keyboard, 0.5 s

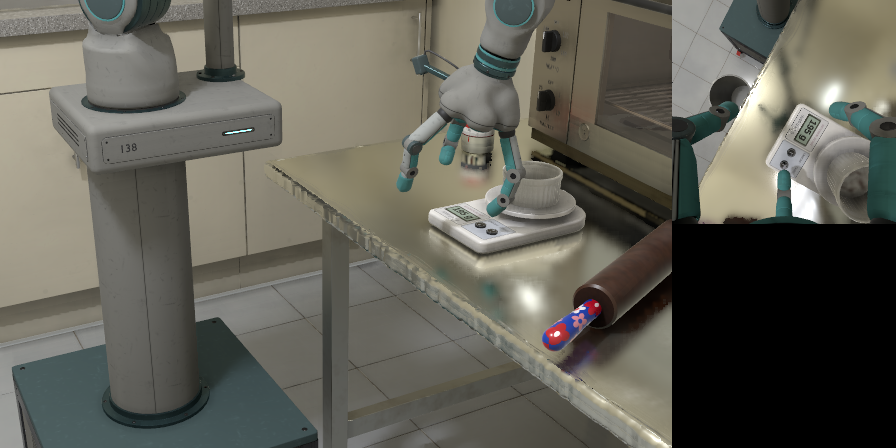R 168 476 1284, -26 95 17, 86 15 48, 134, tips 0 -77 179, 66 38 179, -66 39 179. Camera 569, 0 39 92, 100 0 0

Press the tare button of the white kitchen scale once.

> d1 f28 s1
